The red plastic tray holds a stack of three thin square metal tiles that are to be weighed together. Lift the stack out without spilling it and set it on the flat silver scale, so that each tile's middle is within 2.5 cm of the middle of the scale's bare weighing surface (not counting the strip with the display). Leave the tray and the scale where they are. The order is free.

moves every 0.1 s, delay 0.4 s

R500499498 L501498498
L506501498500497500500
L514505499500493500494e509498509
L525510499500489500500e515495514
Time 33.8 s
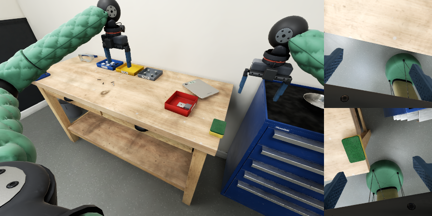C539 R591579366501600500589499454110e665576278 L448570420500600500589500454110e353567354

L533513500500485500500e518496517
R501498499 L540518500500482500500e524502521
L541519500501481500493e525503521
L541518499501481500500e528504522
L541519498500481500500e530508522
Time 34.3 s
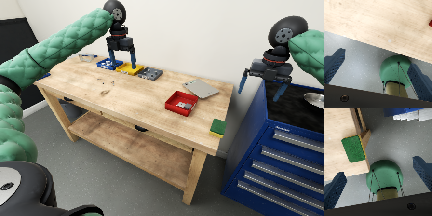C539 R591580366501600500589499454110e665576278 L457574420500600500594500467104e357565358

L540518499500482499500e532512522
L541518499500481499493e532512521
L541518499501481500500
L540517500501482500500
L539518500500482500500
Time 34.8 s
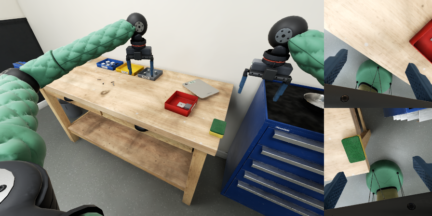C539 R591580366501600500589499454110e665576278 L477585421500600500600500500097e369567367

L540519500500481499493
L540518499501481499500
L539517499501481500500
L540517499500481500500
L540517499500482500493
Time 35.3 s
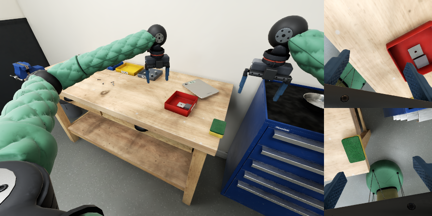C539 R591579366501600500589499454110e665576278 L498595421500600500594500534083e385573376

L541518499501482500500e540512513
L540519499501481500500e538512511
L541519500501481500500e540514510
L541518500500481499494e542515509
L538516500500483499500
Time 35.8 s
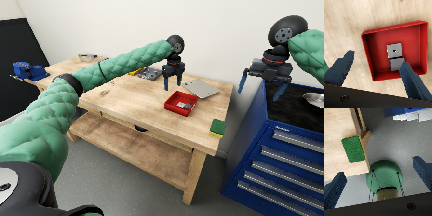C539 R591579366501600500589499454110e664576278 L518605422500600500578500563076e401579383

L530513499500486500500
L519508499501491500500
hold
L501498498
hold
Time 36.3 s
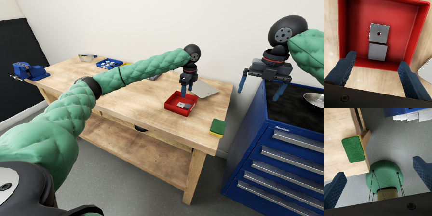C539 R590579366501600500589499454110e664576278 L537614422500600500555501584070e418585386

hold
L501498499
hold
L501497498
L501496498
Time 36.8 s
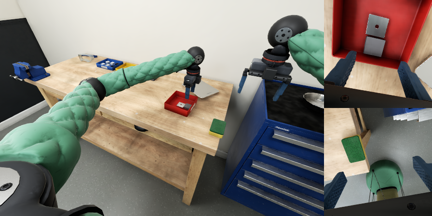C539 R590579365501600500589499454110e664576278 L539615422500600500552500585070e420586387

hold
hold
hold
L500507497
L499516496
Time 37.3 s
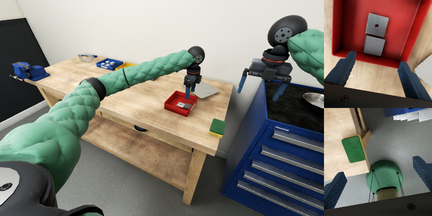C539 R590579366501600500589499454110e664576278 L539615422500600500552500585070e420586387

L498527494
L498533494
L499534494e502516496
L500528497e503512497
L500521498
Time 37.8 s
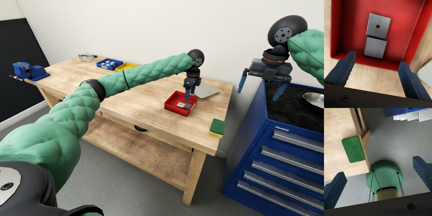C539 R590579366501600500589499454110e664576278 L539621421500600500552500585070e419589386

L500514498
L500506498
L500502499
L500499499
L500499499500500500460
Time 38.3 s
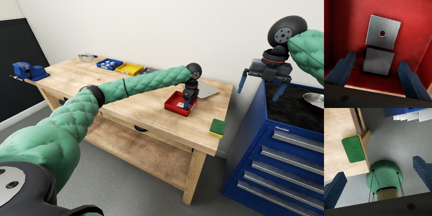C539 R590580366501600500589499454110e664576278 L538635420500600500552500585070e418594384

hold
hold
hold
hold
hold
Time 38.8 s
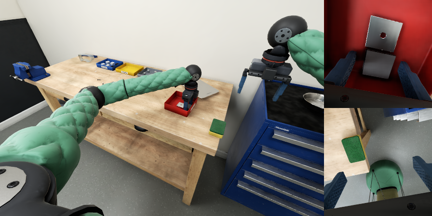C539 R590580366501600500589499454110e664576278 L538636420500600500552500585058e417595384

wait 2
L500494498
L499489499
L496488501
L492491502
L487495505
L483498507
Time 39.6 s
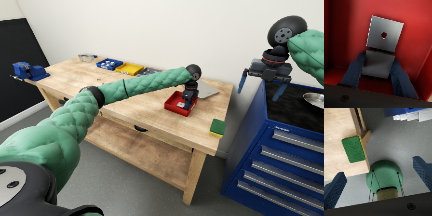C539 R590580366501600500589499454110e664576278 L538635420500600500552500585042e417594384

L481500508
L484501507
L489502505
L495503502
L499502499
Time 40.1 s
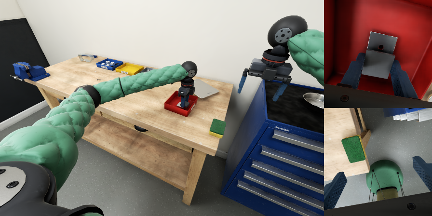C539 R590580366501600500589499454110e664576278 L531633423500600500552500585042e412593383

L500500499500500500517
hold
hold
hold
hold
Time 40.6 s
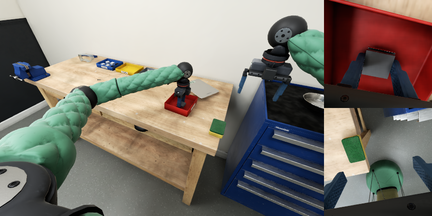C539 R590580366501600500589499454110e664576278 L528635425500600500552500585042e409593382

L501500498
L501502498
L500502498e506500502
L500500499
hold
hold
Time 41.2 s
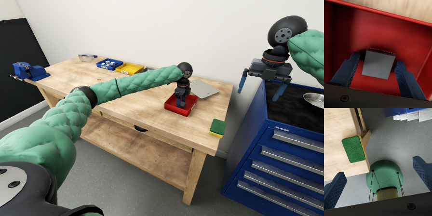C539 R590580366501600500589499454110e664576278 L528636425500600500552500585059e410594382

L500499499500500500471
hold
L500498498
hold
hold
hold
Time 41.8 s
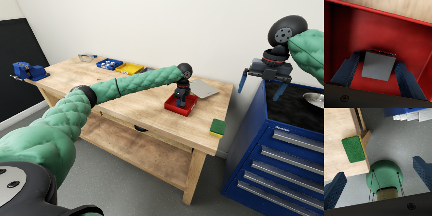C539 R590579366501600500589499454110e664576278 L528636425500600500552500585047e409593382

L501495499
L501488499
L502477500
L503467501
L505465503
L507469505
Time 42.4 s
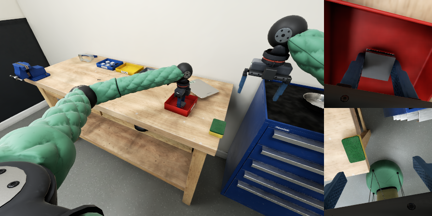C539 R590579366501600500589499454110e664576278 L528634425500600500552500585042e409592382

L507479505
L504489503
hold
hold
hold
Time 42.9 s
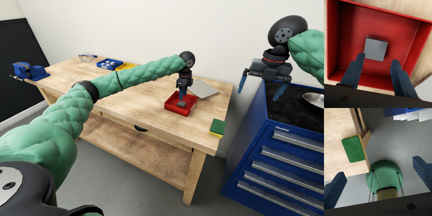C539 R590579366501600500589499454110e664576278 L531620427500600500552500585043e413587385

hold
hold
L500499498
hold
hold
